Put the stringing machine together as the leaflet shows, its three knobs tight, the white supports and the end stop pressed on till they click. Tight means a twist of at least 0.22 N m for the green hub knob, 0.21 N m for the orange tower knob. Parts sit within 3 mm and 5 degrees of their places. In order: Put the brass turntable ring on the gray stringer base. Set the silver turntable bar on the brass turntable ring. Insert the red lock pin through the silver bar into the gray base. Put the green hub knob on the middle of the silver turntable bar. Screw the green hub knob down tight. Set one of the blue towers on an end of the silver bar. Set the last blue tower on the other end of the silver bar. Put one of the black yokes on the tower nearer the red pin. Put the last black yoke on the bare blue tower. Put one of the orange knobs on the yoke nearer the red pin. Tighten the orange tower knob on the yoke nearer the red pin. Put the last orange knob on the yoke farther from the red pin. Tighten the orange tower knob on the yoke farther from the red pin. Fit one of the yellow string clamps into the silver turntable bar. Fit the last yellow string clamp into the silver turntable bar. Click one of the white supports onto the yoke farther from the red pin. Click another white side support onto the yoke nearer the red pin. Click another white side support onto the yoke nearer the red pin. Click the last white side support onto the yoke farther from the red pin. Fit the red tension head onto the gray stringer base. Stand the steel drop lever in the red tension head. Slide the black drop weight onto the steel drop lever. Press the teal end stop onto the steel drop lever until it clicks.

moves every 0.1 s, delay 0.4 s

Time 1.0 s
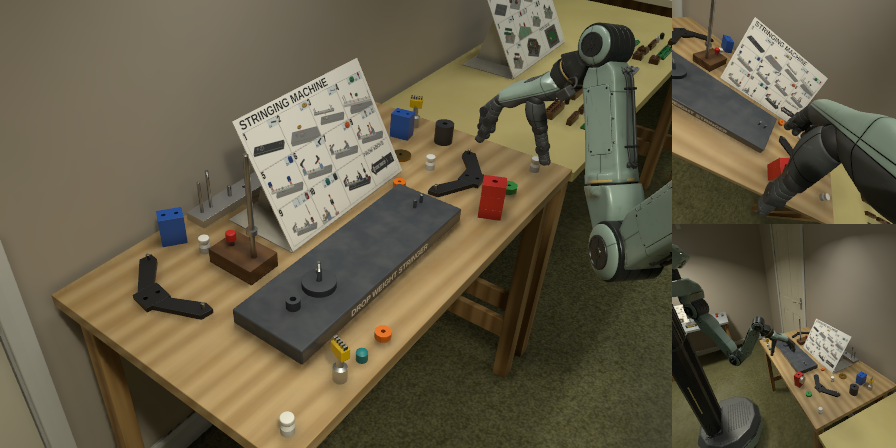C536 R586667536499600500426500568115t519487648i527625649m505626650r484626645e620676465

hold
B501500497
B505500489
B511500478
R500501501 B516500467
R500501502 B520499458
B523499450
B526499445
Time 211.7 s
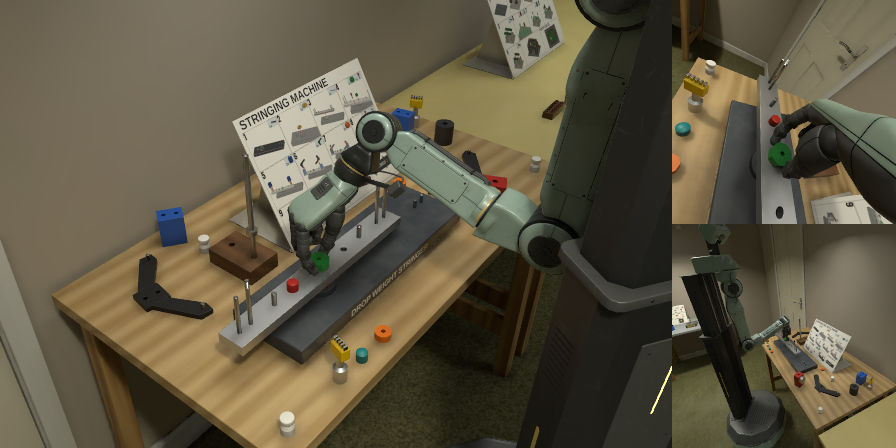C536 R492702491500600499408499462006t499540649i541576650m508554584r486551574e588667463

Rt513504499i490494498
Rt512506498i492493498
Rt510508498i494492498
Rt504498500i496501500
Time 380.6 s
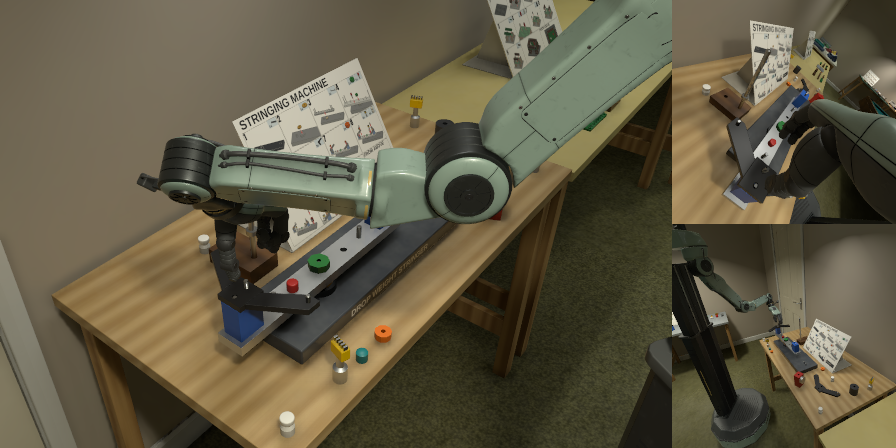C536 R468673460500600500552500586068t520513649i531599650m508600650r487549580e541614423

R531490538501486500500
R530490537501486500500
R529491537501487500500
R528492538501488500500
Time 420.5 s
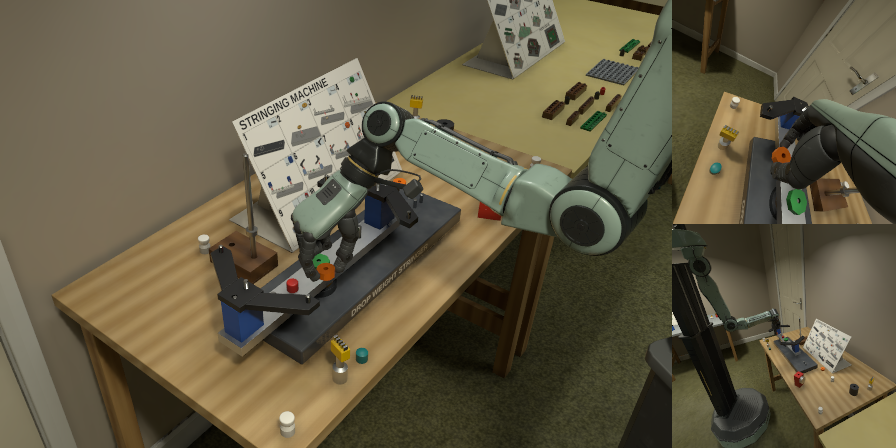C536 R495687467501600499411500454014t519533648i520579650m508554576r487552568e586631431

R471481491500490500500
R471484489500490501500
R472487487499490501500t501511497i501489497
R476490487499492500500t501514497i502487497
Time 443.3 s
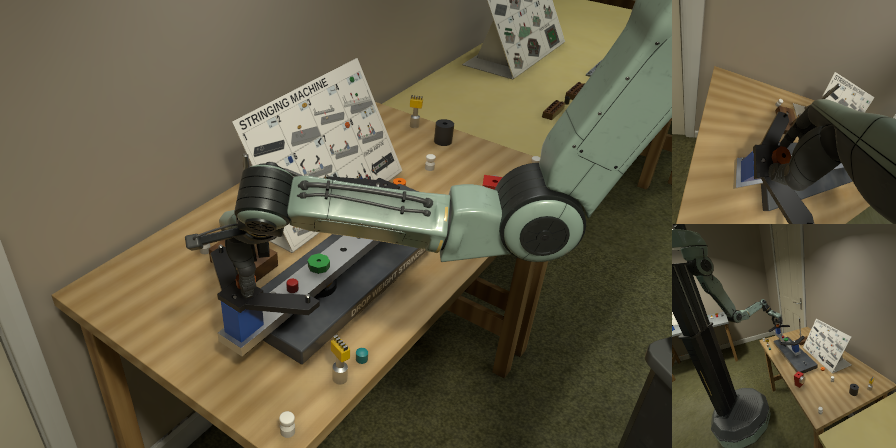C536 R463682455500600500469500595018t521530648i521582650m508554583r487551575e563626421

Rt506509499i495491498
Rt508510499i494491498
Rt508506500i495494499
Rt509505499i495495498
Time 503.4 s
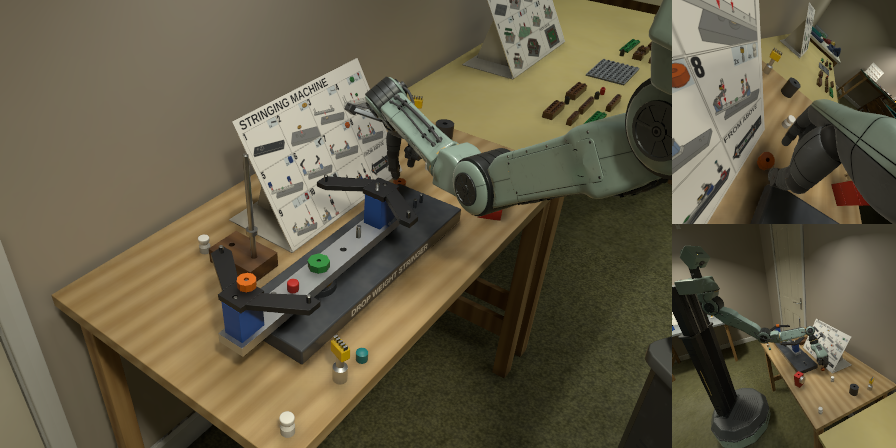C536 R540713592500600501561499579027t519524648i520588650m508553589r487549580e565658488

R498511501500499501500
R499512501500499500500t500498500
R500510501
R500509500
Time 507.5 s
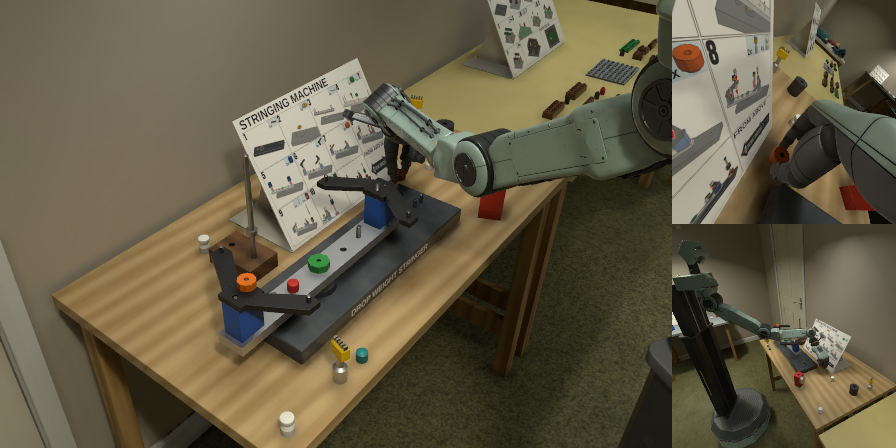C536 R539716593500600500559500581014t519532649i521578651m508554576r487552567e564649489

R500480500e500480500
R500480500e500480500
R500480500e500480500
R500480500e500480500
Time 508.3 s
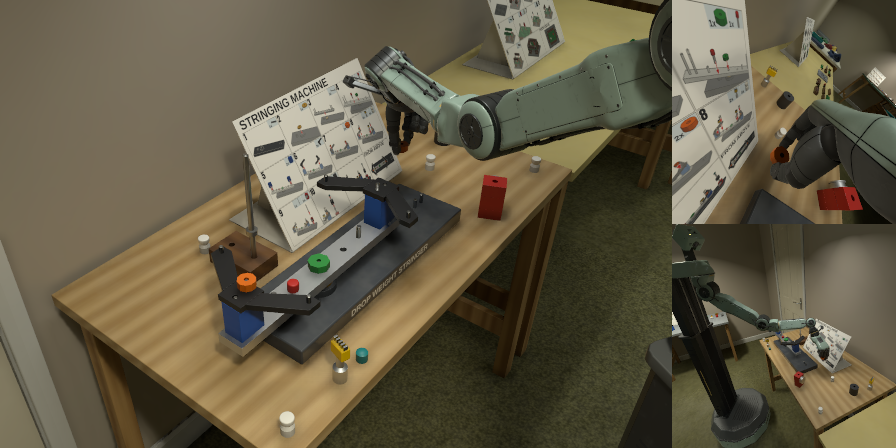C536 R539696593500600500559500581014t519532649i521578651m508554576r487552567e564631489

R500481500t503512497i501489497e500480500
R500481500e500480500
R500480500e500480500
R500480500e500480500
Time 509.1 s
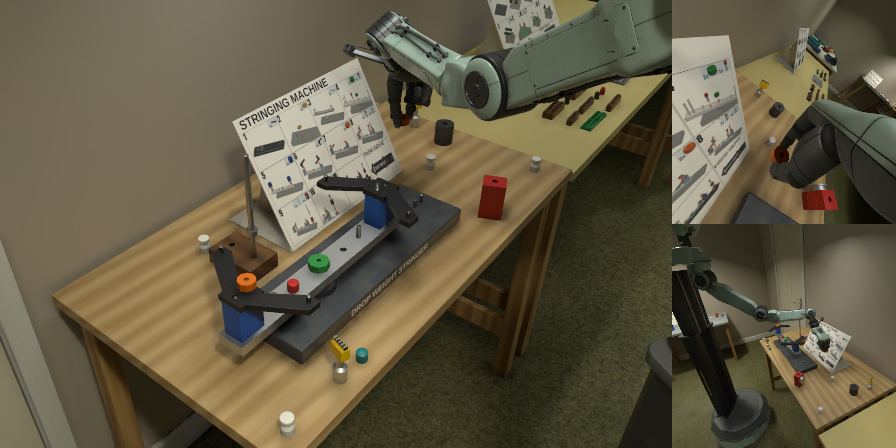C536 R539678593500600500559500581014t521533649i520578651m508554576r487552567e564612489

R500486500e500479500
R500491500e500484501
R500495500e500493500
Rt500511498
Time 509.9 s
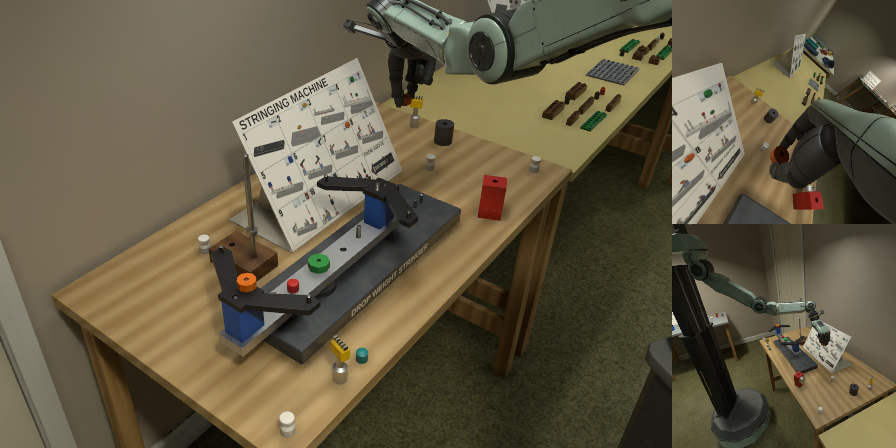C536 R539667593500600500559500581014t521533649i520578651m508554576r487552567e564599490

R499500493500494500500
R498500491500491500500
R496500488500487500500t501513497i502488497
R495500485500485500500t501512497i502489497
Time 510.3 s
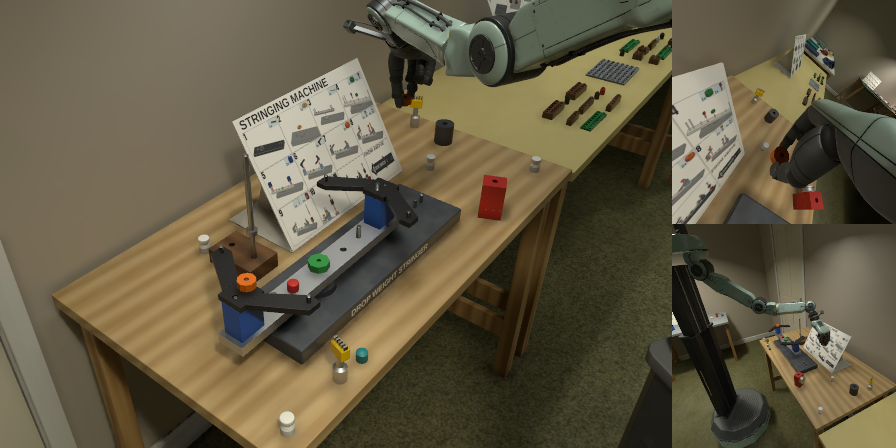C536 R539668592500600500557500582015t520532649i520578650m508554576r487552567e565601488

R496500483500484500500t501513497i502487497
R496500483500483501500t501515496i502485496
R495501483500483501500t501518495i502483495
R494501483500483500500t502520495i503481494
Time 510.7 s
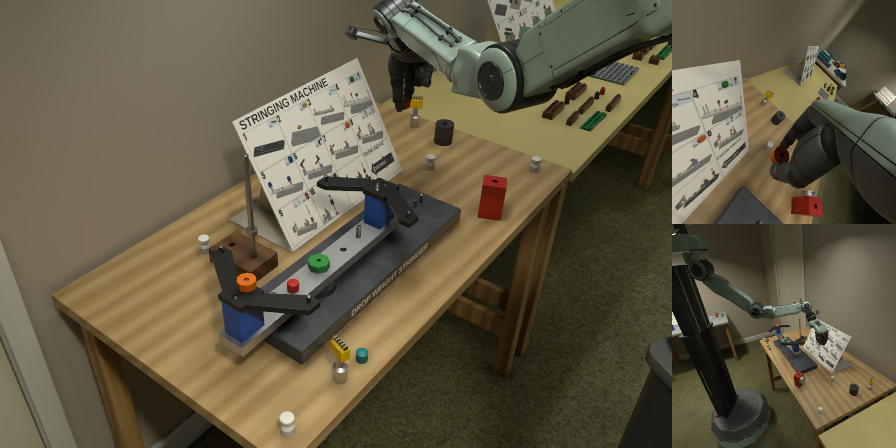C536 R537668587500600500541500591014t520532649i521578651m508554576r487552567e568610481

R494501483500483500500t503521494i504478493
R495501482500483500500t503524493i504476492
R495501482499483501500
R495500482499483501500
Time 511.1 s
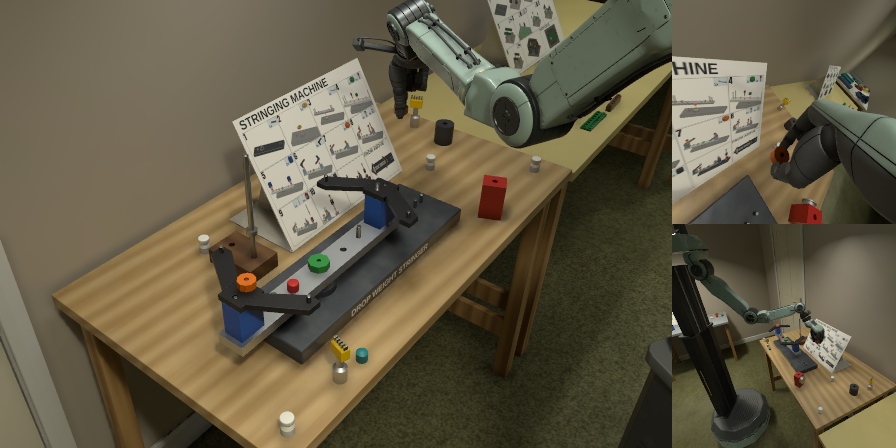C536 R535668580500600501520499598014t519533649i520578651m508554576r487552567e572617474

R496500482500483500500
R496501481500483500500
R495502482499483501500
R495502482499483501500
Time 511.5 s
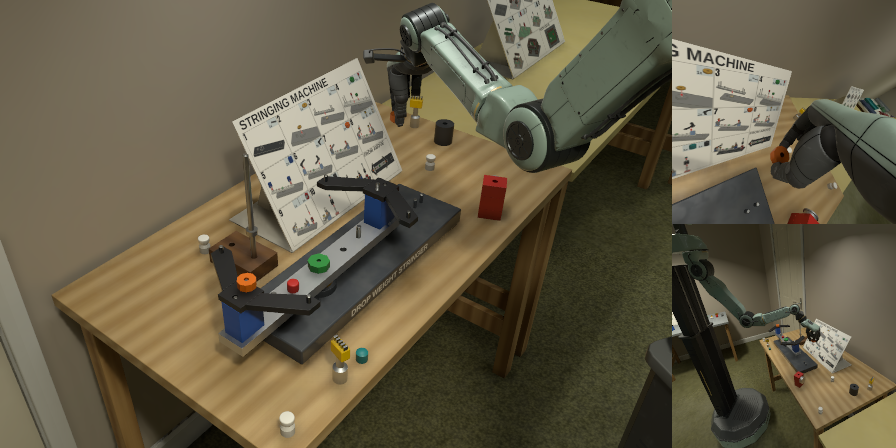C536 R533668572499600500494500600013t519533649i520578650m508554576r487552567e577623466

R495501482500483500500
R496502482500483500500
R495501482499483500500
R495501482499483500500
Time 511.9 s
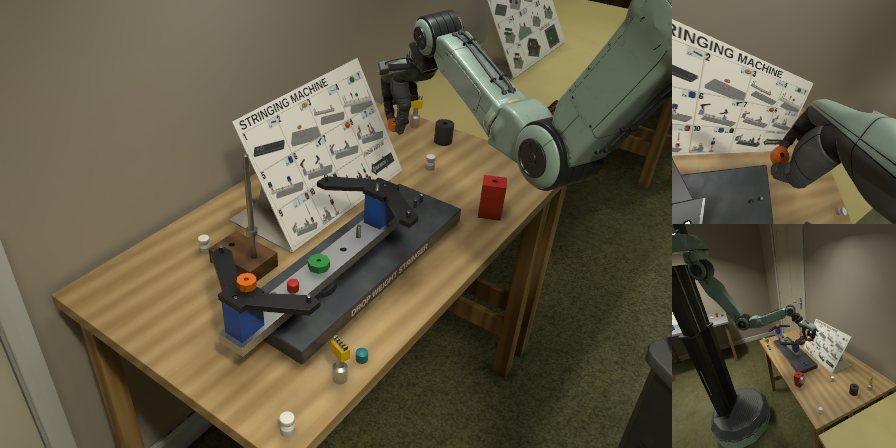C536 R530669563499600500465499593013t519533649i520578650m508554576r487552567e582627459

R495500483499483501500
R496501482499483501500
R496501483500483500500
R496502482499482500500
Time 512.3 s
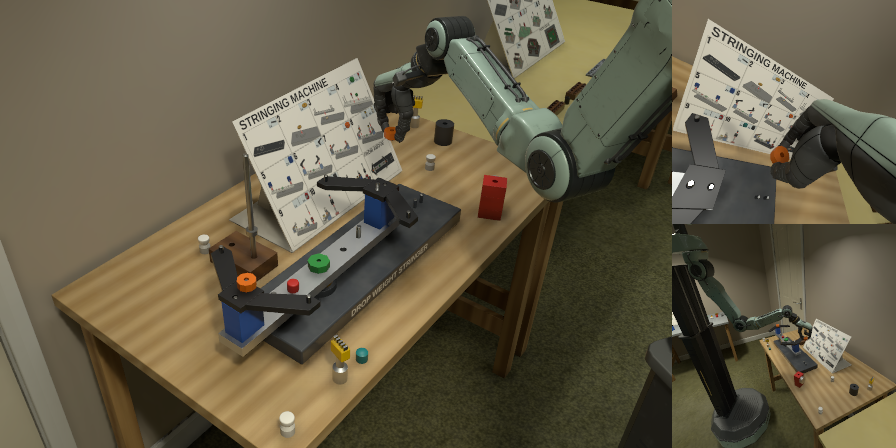C536 R528669555500600501444500583013t519533649i520578650m508554576r487552567e584629456

R495501482499483500500
R495501482499483500500
R496501482499483500500
R497500482499483501500
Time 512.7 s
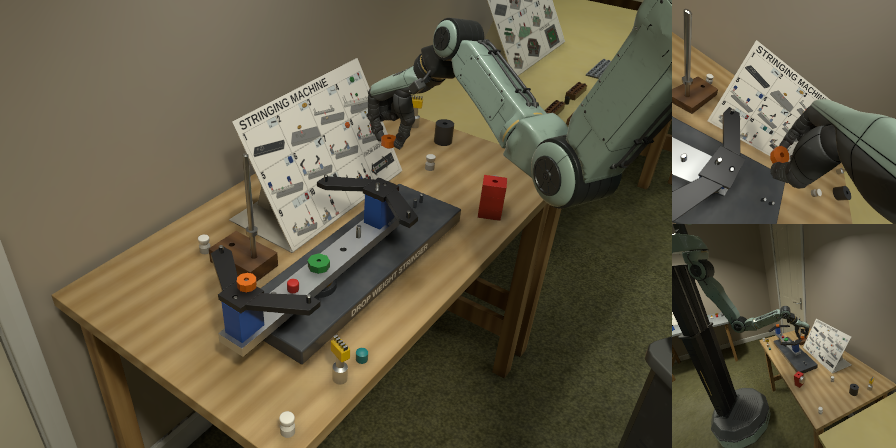C536 R526670547500600500422499562013t519533649i520578650m508554576r487552567e586630454

R496500482499483501500
R495501482499483500500
R495501482500483500500
R495501484500484500500
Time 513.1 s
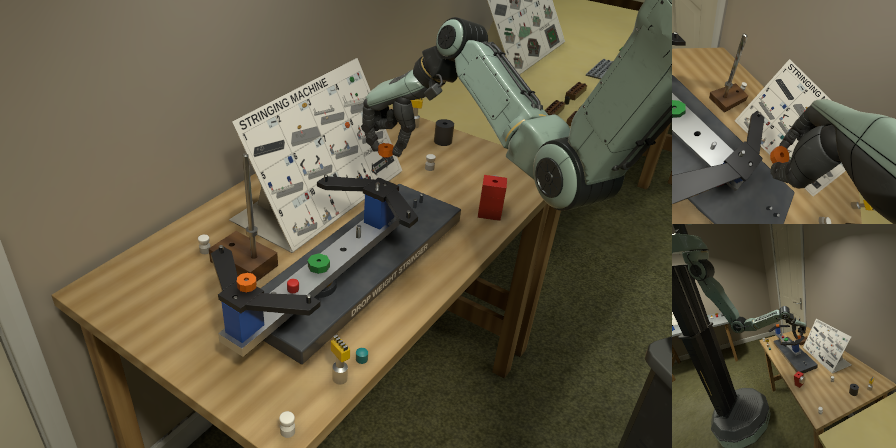C536 R525670539500600500410500543013t519533649i520578650m508554576r487552567e586631453

R496501487499487500500
R497500490499490500500t503521494i503480493
R498500493499493500500t504518495i503482494
R498500496499496500500t503511497i502489497
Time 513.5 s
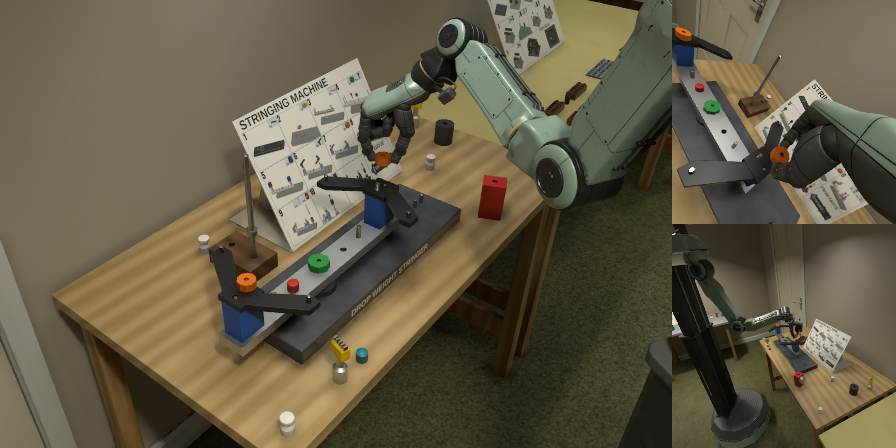C536 R523670532499600501402499518013t519533649i520578650m508554576r487552567e586631453

hold
hold
Rt501512497
hold
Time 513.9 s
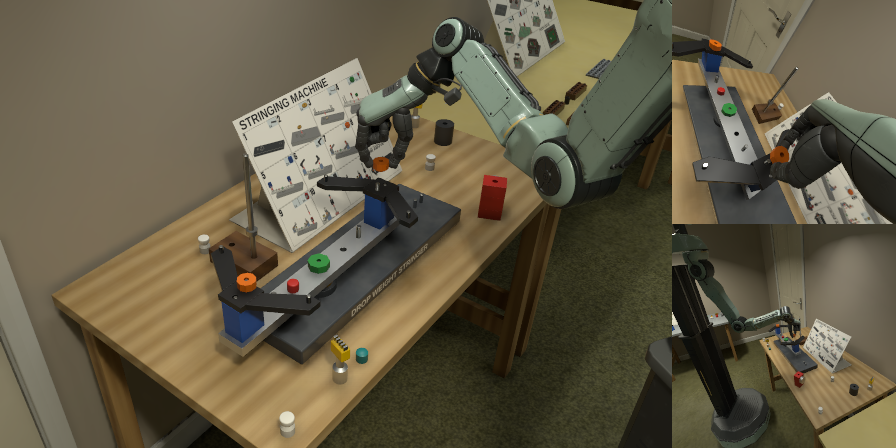C536 R522671527499600499400499504014t520533649i521578650m508554576r487552567e585630454

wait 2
R499501500
R499503500
R499505500
R498507501
R498508501
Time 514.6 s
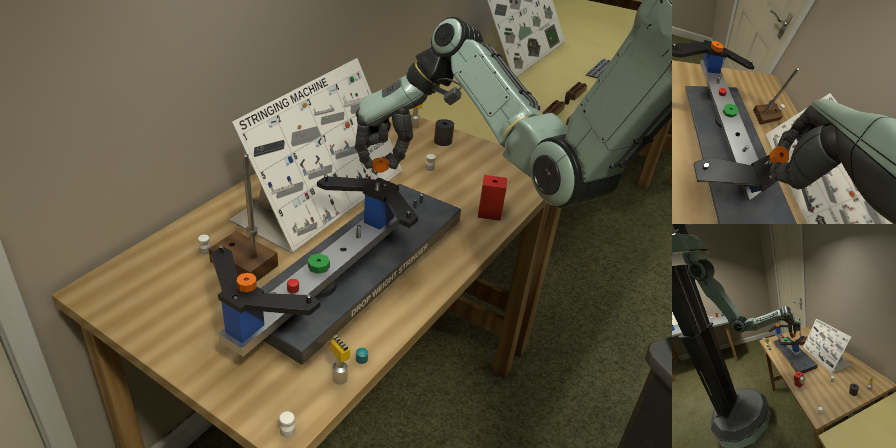C536 R521671527499600499400499504014t520532649i521578650m508554576r487552567e585630454

R499508501501500500500
R499508501
R500507500
R500505500
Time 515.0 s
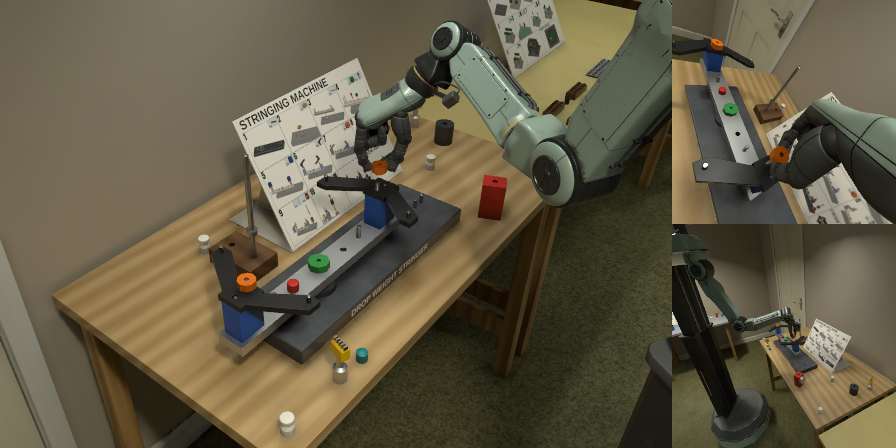C536 R521673527499600499400500504014t520532649i521578650m508554576r487552567e585630454

R500504500
hold
R501501500
hold
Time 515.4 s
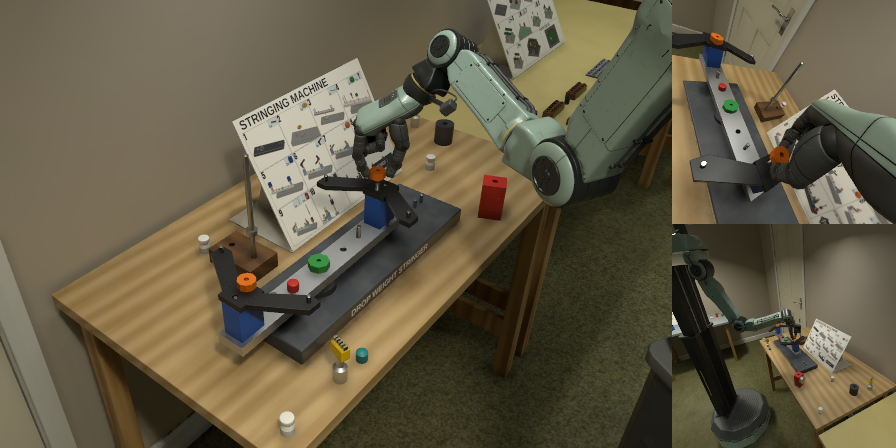C536 R520676528500600500400500504014t520532649i521578650m508554576r487552567e585630454

hold
hold
hold
R500501500
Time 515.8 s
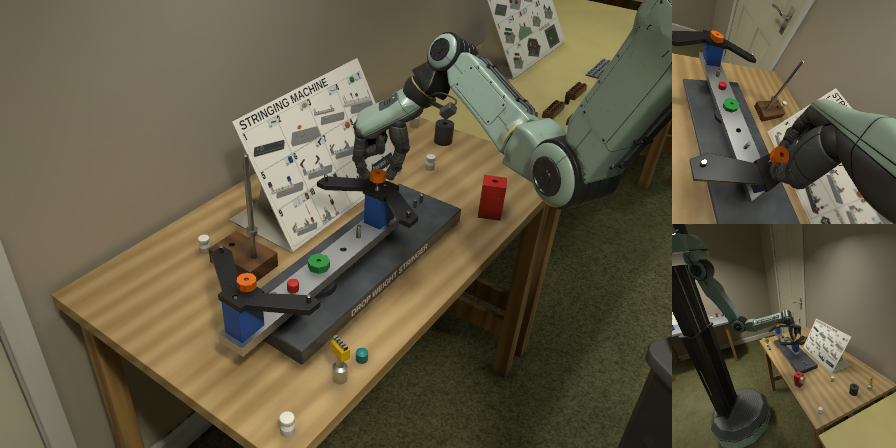C536 R521677528499600500400499504014t520532649i521578650m508554576r487552567e585630454

R500502499
R500503499
R500503500
R500503500
R500503500
R500503500
R500502500
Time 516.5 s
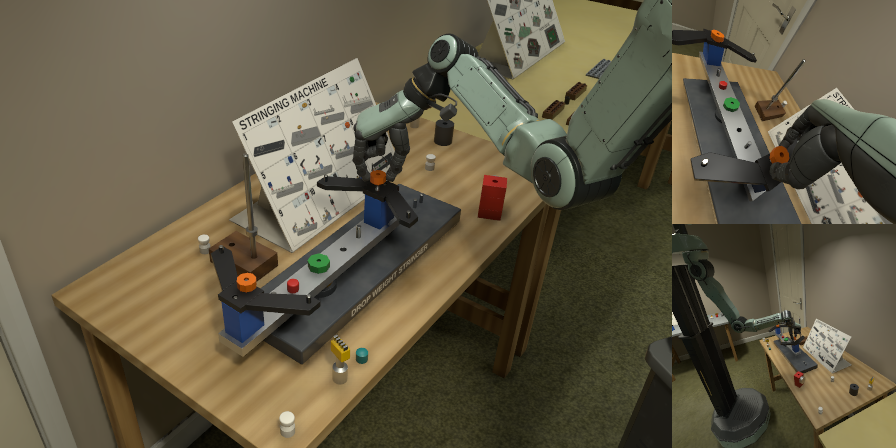C536 R521678528499600500400500504014t520532649i521578650m508554576r487552567e585630454

R501502500
R501502500
R500502500
R499503500
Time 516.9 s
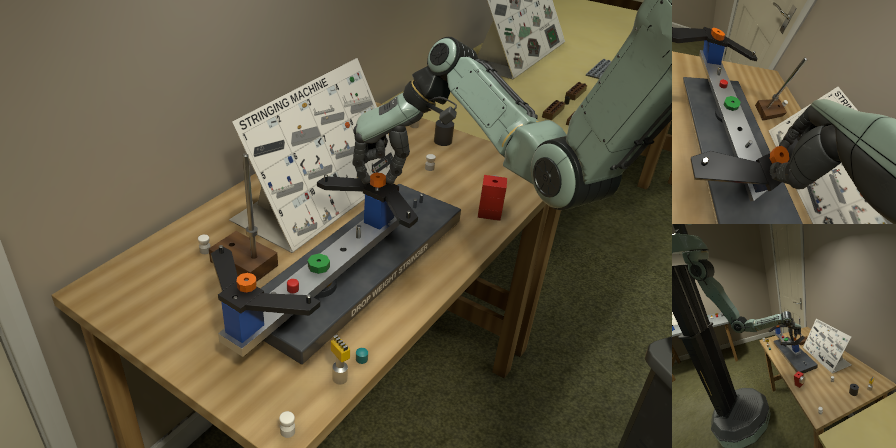C536 R521680528500600500400500504014t520532649i521578650m508554576r487552567e585630454

R499503500
R500502500
R500502499
R500503499
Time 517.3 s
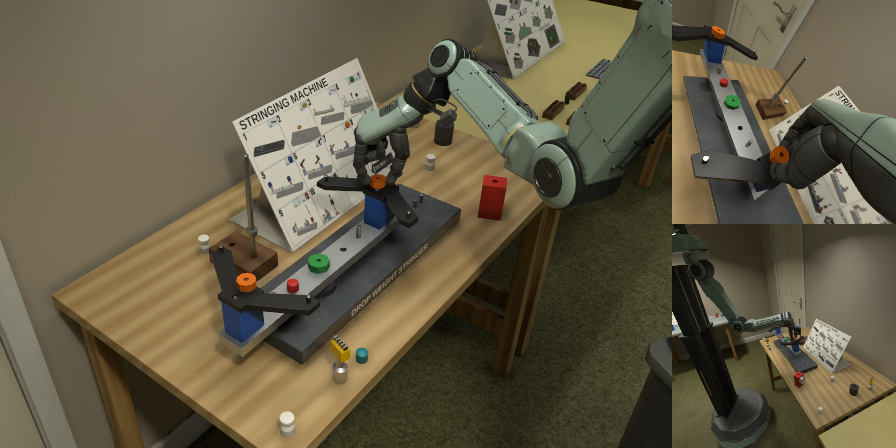C536 R521680528499600500400499504014t520532649i521578650m508554576r487552567e586630453

R500500500t501514497i501488497
Rt501516496i502486496
hold
hold
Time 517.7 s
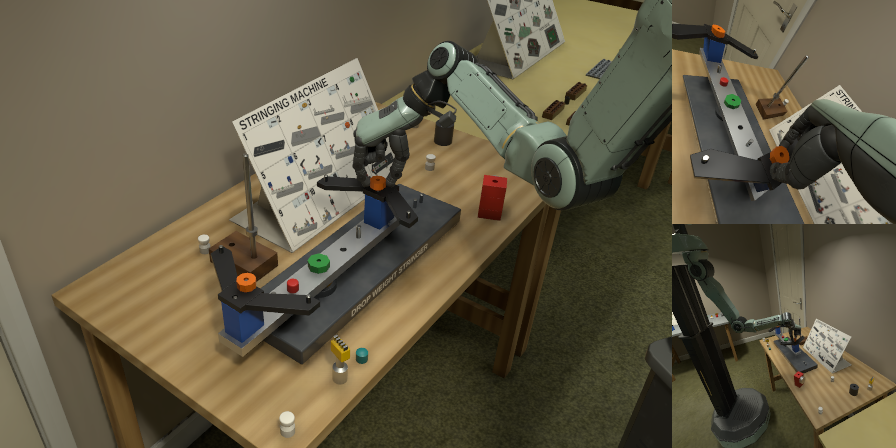C536 R521681528499600500400499504014t520532649i521578650m508554576r487552567e586630453

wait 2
Rt502514497i502487497
R500501500500504499500t501512498i501489498
R500501500500510499500
R500501500500518500500t502513497i502487497
R500501500500524500500t502516496i502485496
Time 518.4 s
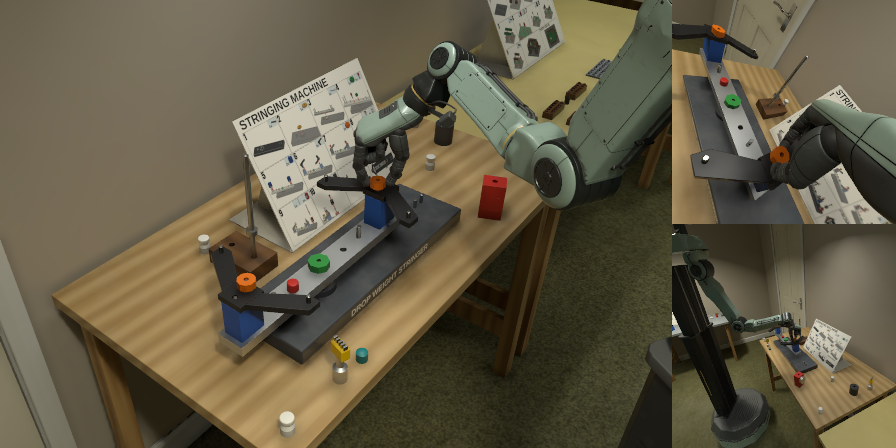C536 R521681528499600500400499504014t520532649i521578650m508554576r487552567e585630453

R501501500500526500500t503519495i503482495
R501501500500526500500t503521494i503480493
R500501500501527500500t503523493i503478492
R500502499501527500500t504524493i504477492
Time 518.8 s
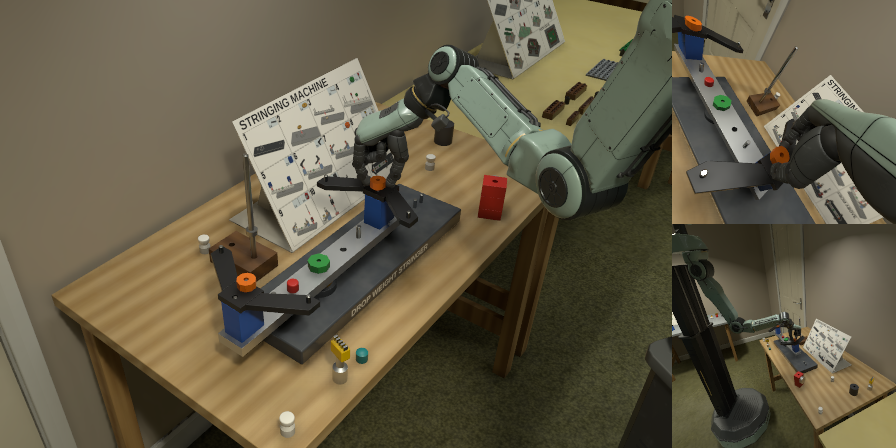C536 R521681528500600499403500524014t519532649i521577651m508554575r487552567e587632450

R501501499501527500500
R501501500500526500500
R501501500500526500500
R500501499501527499500
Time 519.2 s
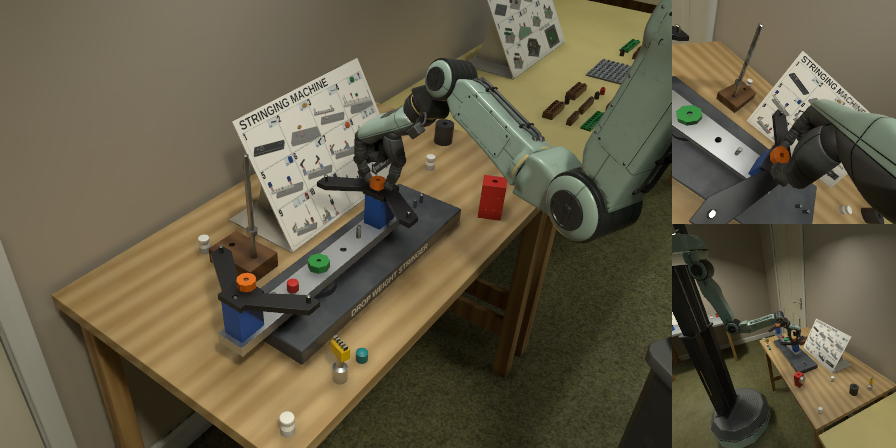C536 R521681528500600499423500564013t518533649i521577650m508554575r487552567e589635439

R500502499501527499500
R501502499500525500500
R501501499500520500500
R500501500500515499500
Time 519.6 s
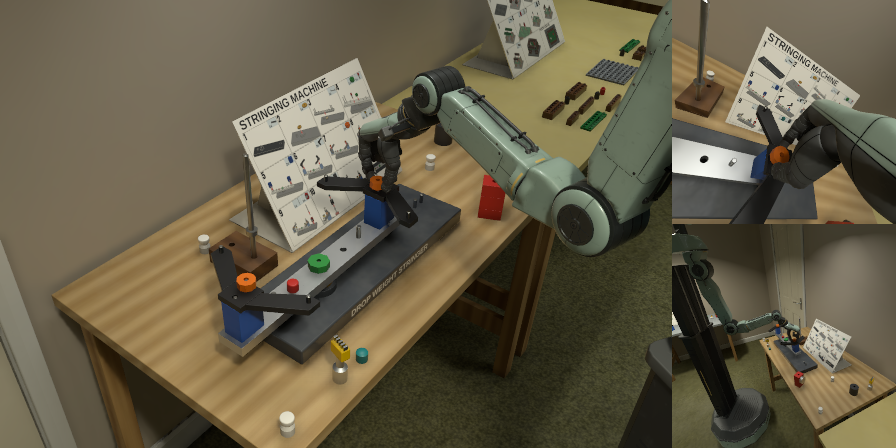C536 R521681528499600500454500589013t518533649i522577650m508554575r487552567e589636434

R500501500500508499500t506524493i502478492
hold
hold
Rt500506499i501494499m500500501r500500501
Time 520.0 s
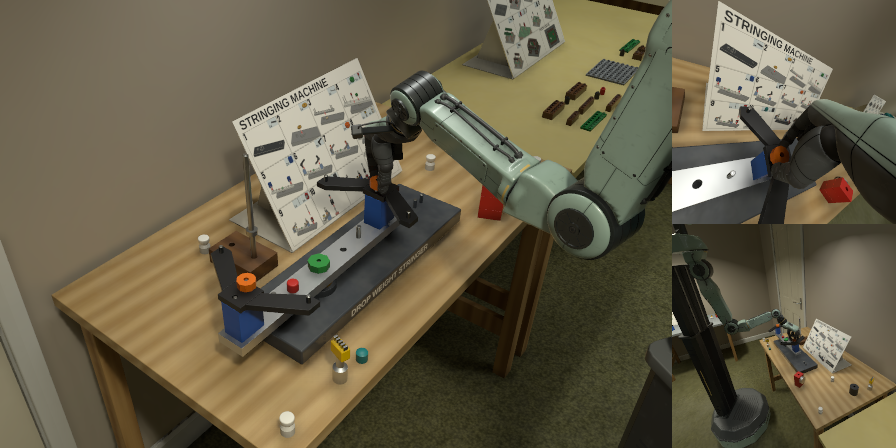C536 R521681528499600501484499599013t518533649i522577650m508554575r487552567e587636434

Rt499497500i501503500m500500502r500499502
Rt499496500i502504500m500500503r500499503
Rt493498500i506502500m500500503r500499503
Rt487502500i512498500m500500503
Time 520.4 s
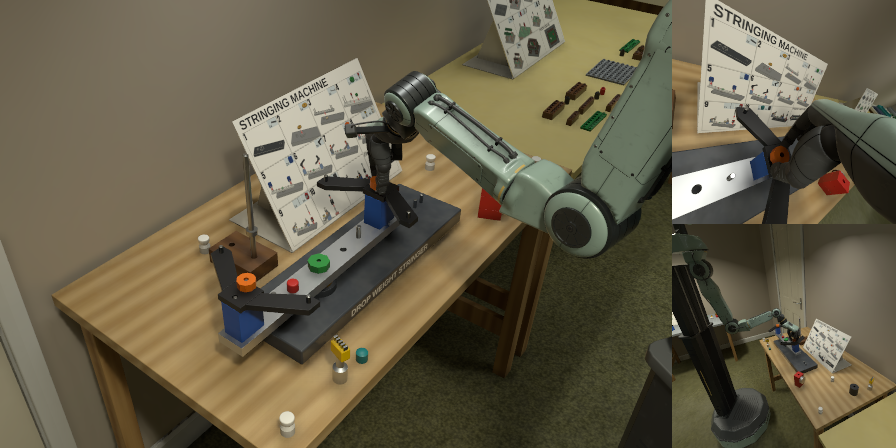C536 R521681528500600501486499599013t519533649i521577650m508554576r487552567e586636434

R500500500t483508500i515493500r500500502
Rt487510500i513491500m500500502
Rt496510499i505491499r500500502
Rt504509499i497491498m500500502
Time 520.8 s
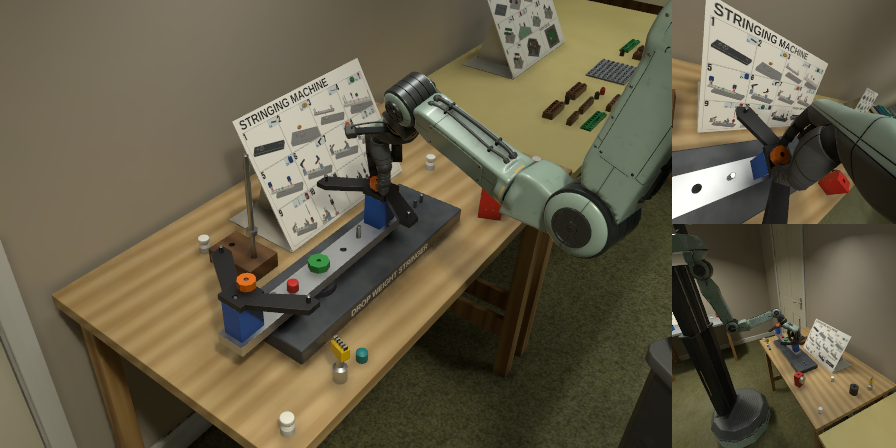C536 R521682528500600500486500599018t514530649i526581650m508554579r487551571e587636434

Rt508509500i493490498
Rt508504501i494492499
Rt508504500i495493498
Rt509504499i494494497r500500501
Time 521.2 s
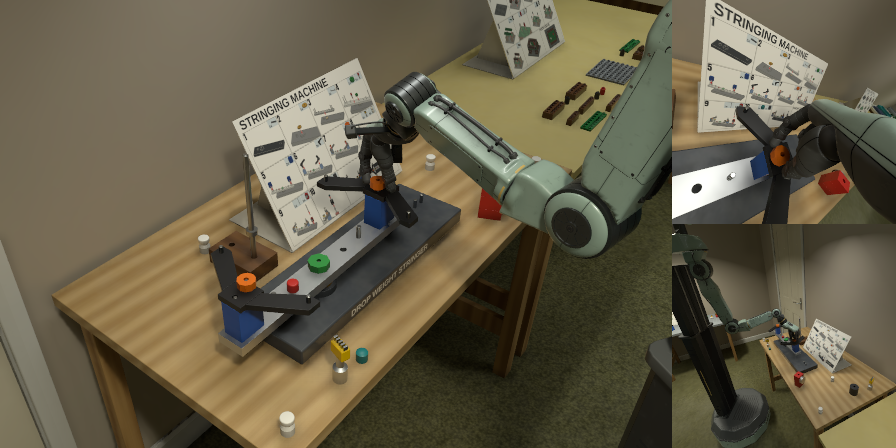C536 R521682528500600501486499599001t501542648i539570650m508554582r487551573e587636434

Rt510504499i493494497m500500501
Rt511503499i492495497
Rt512504498i492494497
Rt512505498i492493497
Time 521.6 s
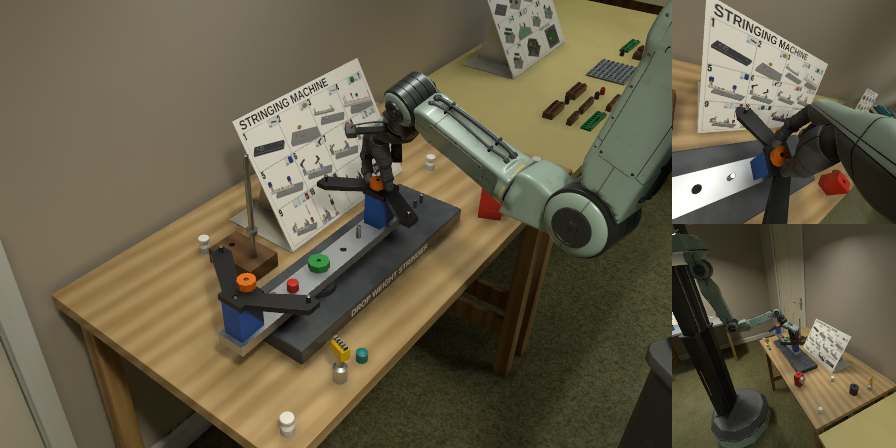C536 R521682528500600501486499599003t503540649i537571651m508554583r487551573e587636434

Rt511506498i493492497
Rt509508498
Rt504499500i497500500
Rt503497500i499503500
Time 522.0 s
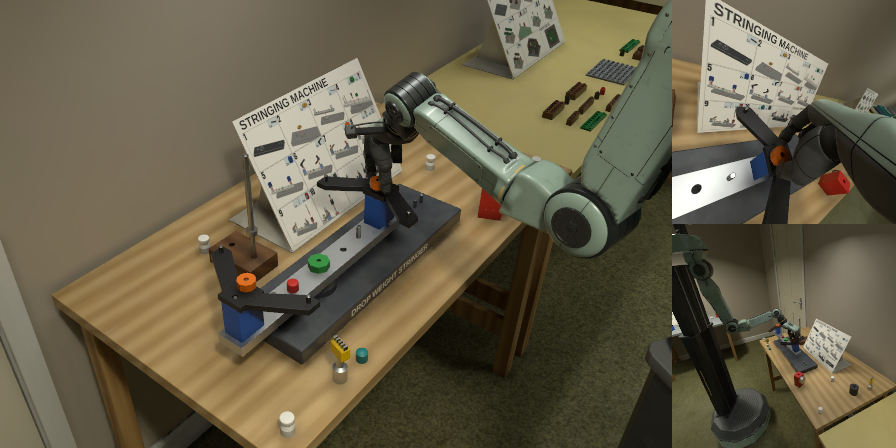C536 R521682528500600501486499599010t512535649i528576651m508554583r487551574e587636434

Rt502495500i499504500
Rt497497500i502502500
Rt489500500i510499500
Rt482506500i516494500
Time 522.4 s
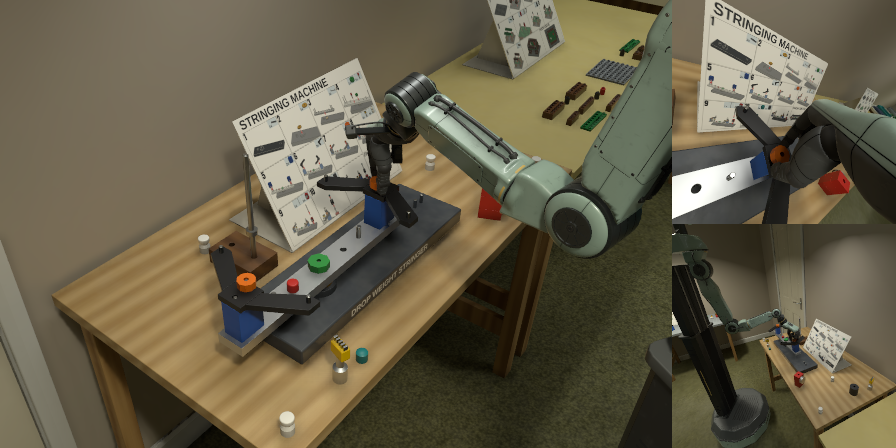C536 R521682528500600501486499599014t519532649i521578651m508554583r487551574e587636434

Rt483510500i516491500
Rt491510499i509491499
Rt500510499i500491498
Rt507510499i495491498
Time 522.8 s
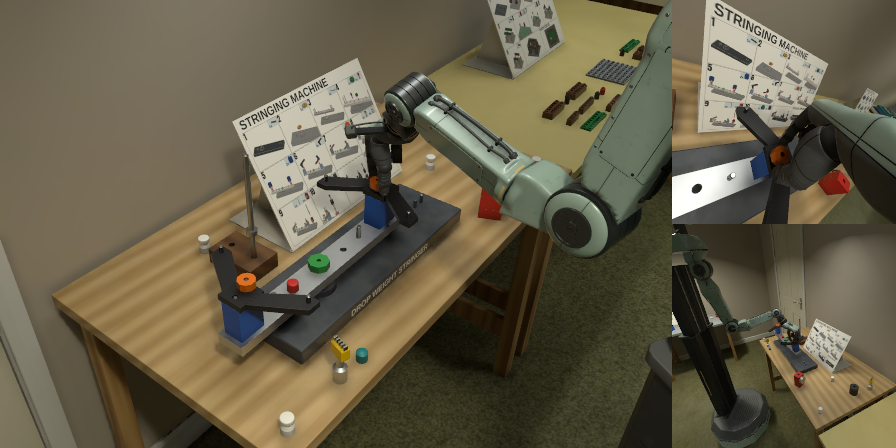C536 R521682528500600501486499599018t512530649i528580651m508554583r487551574e587636434

Rt508508500i493491498
Rt508504500i494493498
Rt509504500i495494498
Rt510503500i494494498
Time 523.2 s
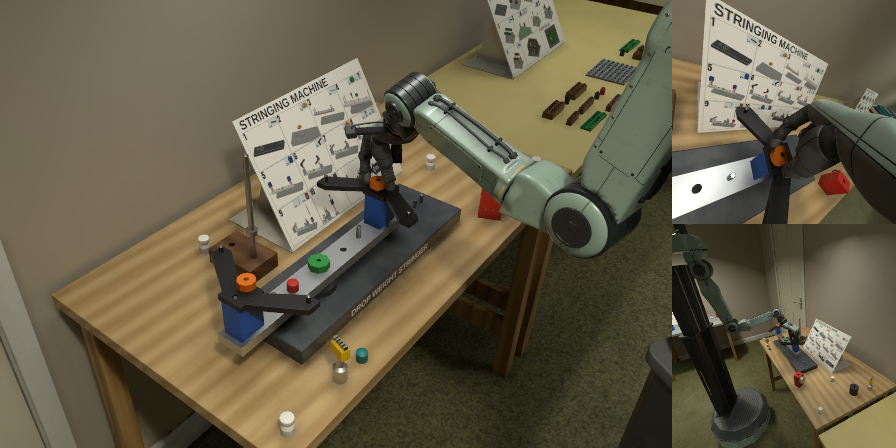C536 R521682528500600501486499599001t501542649i539570650m508554583r487551574e587636434

Rt512503499i493495497
Rt513503499i492495497
Rt513505498i491494497
Rt512506498i492492497
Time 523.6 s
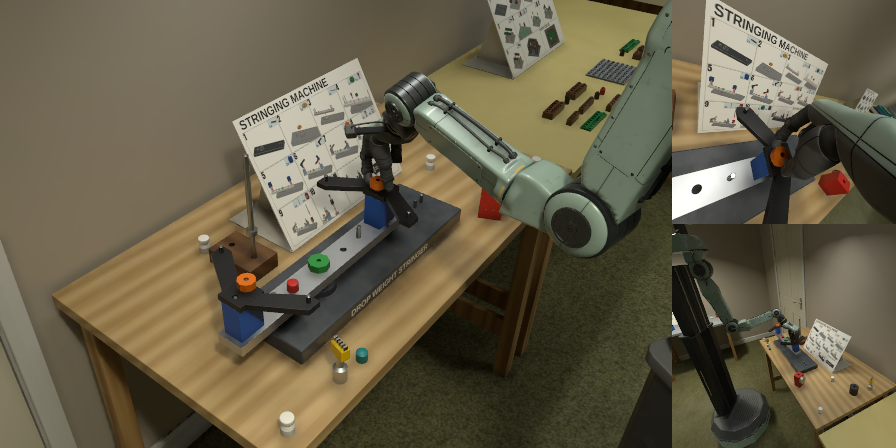C536 R521682528500600501486499599003t503540649i536571651m508554583r487551574e587636434

Rt511508498i494491498
hold
Rt503498500i498501500
Rt501495499i499504499
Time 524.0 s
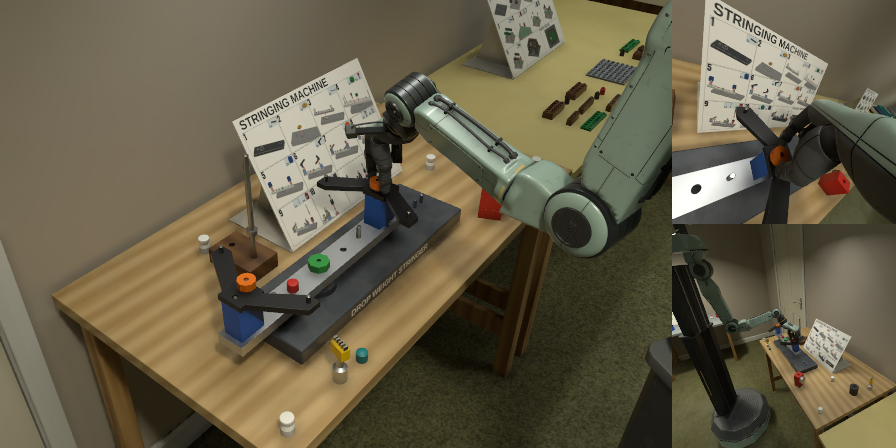C536 R521682528500600501486499599012t514534649i524577651m508554583r487551574e587636434

Rt499496499i500503499
Rt492498500i507501500
Rt485504500i515496500
Rt482509500i517492500
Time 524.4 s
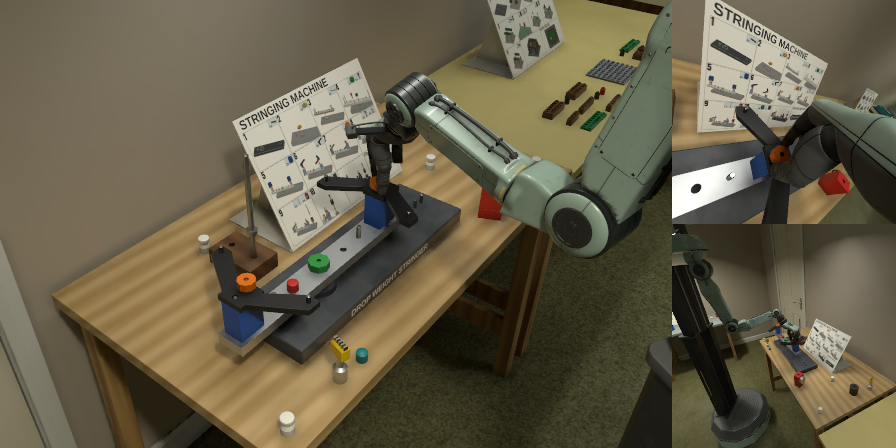C536 R521682528500600501486499599015t520532649i520579651m508554583r487551574e587636434

Rt488511500i512490500
Rt496510500i503491499
Rt504509500i496491498
Rt508509500i494491498
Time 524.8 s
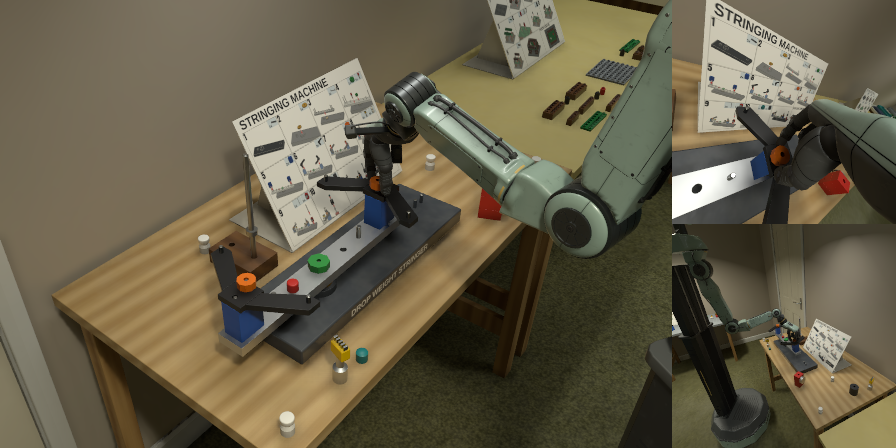C536 R521682528500600501486499599013t505533649i535577650m508554583r487551574e587636434

Rt509505500i495493498
Rt509504500i495494498
Rt509503500i494494498
Rt511503499i493495497
